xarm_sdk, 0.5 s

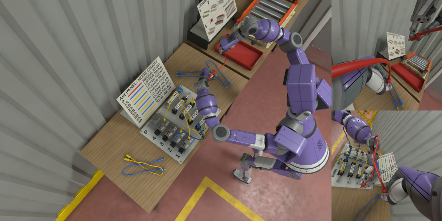R 612 -87 1237, 19 -10 -98, 52 85 1, 2, tips 17 36 124, 15 60 125, 6 45 63, -10 44 55. L 605 -18 1091, -36 -68 -64, -88 48 -1, 2, tips 15 -35 124, 16 -59 125, 7 -45 63, -10 -43 56. Base. Camera 294 836 2370, 28 -32 -90, -79 -62 -2
right.set_servo_cartesian([612.0, -87.4, 1236.6, 179.5, 12.3, 148.3])
right.set_gripper_position(19)
right.move_thumb(16.7, 35.5, 124.0)
right.move_index(15.5, 60.3, 125.3)
right.move_middle(6.4, 45.1, 62.7)
right.move_ring(-9.9, 43.7, 55.1)
left.set_servo_cartesian([605.2, -18.4, 1091.5, -179.2, -50.2, -119.2])
left.set_gripper_position(18)
left.move_thumb(15.4, -35.1, 123.7)
left.move_index(15.8, -58.7, 124.7)
left.move_middle(6.8, -45.5, 62.7)
left.move_ring(-9.8, -42.8, 55.9)
base.move(0.0, 0.0, 0.0)

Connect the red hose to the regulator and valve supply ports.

right.set_servo_cartesian([596.4, -79.6, 1219.2, 179.7, -9.3, 145.9])
right.set_gripper_position(4)
right.move_thumb(17.4, 50.5, 119.0)
right.move_index(18.3, 44.1, 119.3)
right.move_middle(6.4, 45.2, 62.9)
left.set_servo_cartesian([593.4, 18.0, 1131.8, -179.6, -48.0, -128.1])
left.set_gripper_position(0)
left.move_thumb(18.2, -59.8, 113.3)
left.move_index(20.6, -35.8, 114.2)
left.move_ring(-9.8, -42.4, 56.3)
base.move(0.1, 0.2, 0.0)
